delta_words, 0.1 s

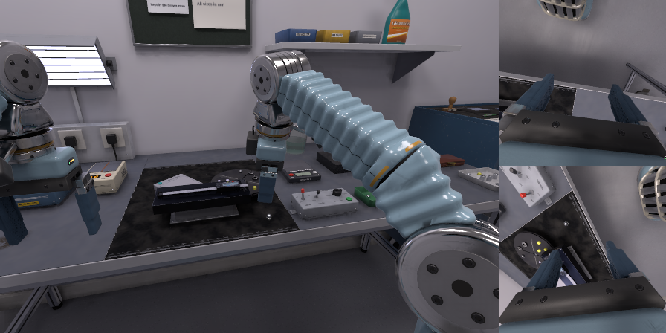R 35 235 458, -5 96 27, -9 27 -96, 76. L -299 235 303, 0 100 0, -97 0 -22, 94. Camera 1194, 0 40 92, 100 0 0

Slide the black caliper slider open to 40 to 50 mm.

R left 16 away 17 tipaway 5 ccw 19 tipright 5 L right 0
